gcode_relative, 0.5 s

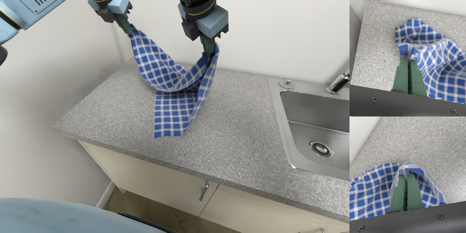R 526 60 241, 53 -20 -83, -61 -77 -20, 2. L 607 365 240, 57 -4 -82, -9 -100 -2, 3. Camera 97 24 400, 66 21 -72, 30 -95 0

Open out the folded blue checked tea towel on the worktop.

T1 G91 G1 X62.8 Y-50.2 Z74.1 A-9.4 B-10.5 C11.9 S0.0
T2 G91 G1 X38.4 Y19.9 Z74.7 A-1.6 B-13.7 C2.4 S5.5
